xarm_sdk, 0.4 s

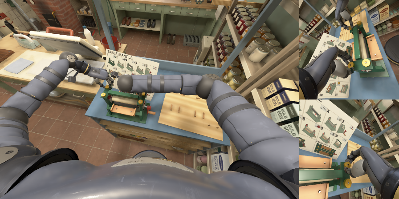R 483 68 223, 0 0 -100, 83 -55 0, 17, tips 15 31 124, 24 62 125, 7 64 126, -10 41 57, -21 41 51. L 519 296 223, -1 -1 -100, -20 98 -1, 17, tips 16 -32 124, 24 -64 126, 5 -63 125, -10 -41 57, -22 -41 52. Base. Camera 120 6 747, 52 3 -85, 6 -100 0
right.set_servo_cartesian([483.3, 68.0, 223.2, -179.9, 0.0, 56.4])
right.set_gripper_position(151)
right.move_thumb(14.8, 30.9, 124.3)
right.move_index(23.5, 61.9, 125.5)
right.move_middle(6.6, 64.0, 125.5)
right.move_ring(-10.2, 41.0, 56.7)
right.move_little(-21.4, 40.8, 51.5)
left.set_servo_cartesian([519.2, 295.9, 223.4, -179.3, -0.5, -168.4])
left.set_gripper_position(146)
left.move_thumb(16.2, -31.7, 123.9)
left.move_index(24.2, -63.9, 125.5)
left.move_middle(5.3, -62.5, 124.7)
left.move_ring(-9.5, -41.3, 57.2)
left.move_little(-21.5, -40.8, 51.7)
base.move(0.0, 0.0, 0.0)

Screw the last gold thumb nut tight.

right.set_servo_cartesian([482.1, 66.7, 224.1, -179.9, 0.1, 56.3])
right.set_gripper_position(19)
right.move_thumb(16.6, 47.4, 119.2)
right.move_index(22.0, 53.9, 123.1)
right.move_middle(6.1, 54.8, 122.1)
right.move_ring(-10.0, 43.5, 55.3)
right.move_little(-21.2, 41.5, 50.8)
left.set_servo_cartesian([518.5, 294.2, 224.2, -179.8, -0.4, -168.9])
left.set_gripper_position(18)
left.move_thumb(15.2, -46.7, 118.9)
left.move_index(22.6, -55.3, 123.1)
left.move_middle(5.5, -56.5, 122.4)
left.move_ring(-10.5, -42.3, 56.2)
left.move_little(-21.4, -41.6, 51.1)
